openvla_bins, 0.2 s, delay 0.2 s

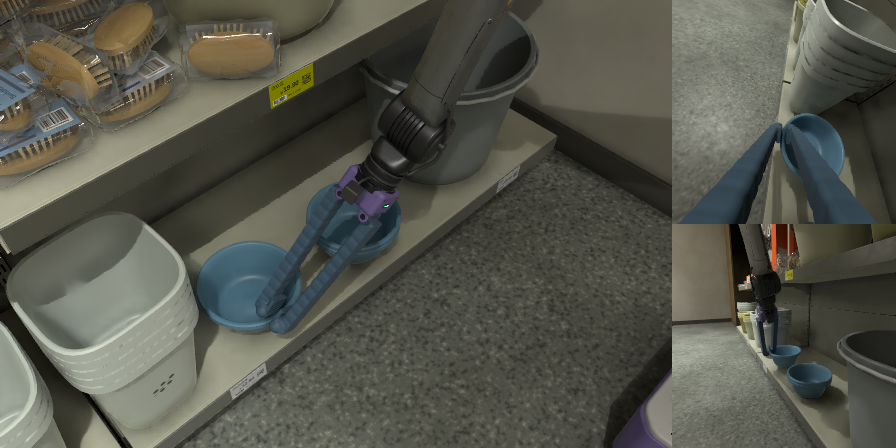R -101 152 1126, -53 72 45, -66 -68 31, 10. Camera 1200, -1 -66 -75

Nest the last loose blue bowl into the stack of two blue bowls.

135 106 112 128 128 128 1
